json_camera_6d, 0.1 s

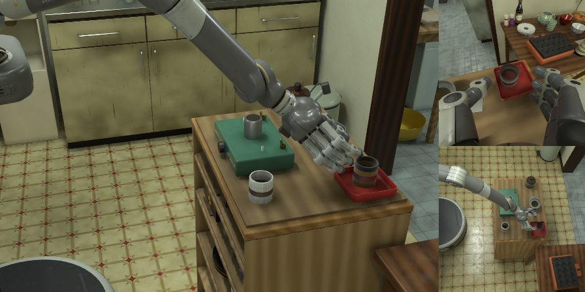R 303 3 1333, 80 55 23, -11 51 -85, 84, tips 0 -54 176, 30 52 178, 0 53 179, -30 52 178. Camera 803, 0 -86 -51
{"arm": {"position": [0.303, 0.003, 1.333], "rotation": [0.587, -0.659, -0.470, -0.111, 0.509, -0.853], "gripper": 0.084, "thumb": [0.000, -0.054, 0.176], "index": [0.030, 0.052, 0.178], "middle": [0.000, 0.053, 0.179], "ring": [-0.030, 0.052, 0.178]}}

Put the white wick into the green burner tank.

{"arm": {"position": [0.254, -0.001, 1.323], "rotation": [0.600, -0.644, -0.476, -0.126, 0.511, -0.850], "gripper": 0.085, "thumb": [0.000, -0.055, 0.176], "index": [0.030, 0.053, 0.178], "middle": [0.000, 0.053, 0.179], "ring": [-0.030, 0.053, 0.178]}}
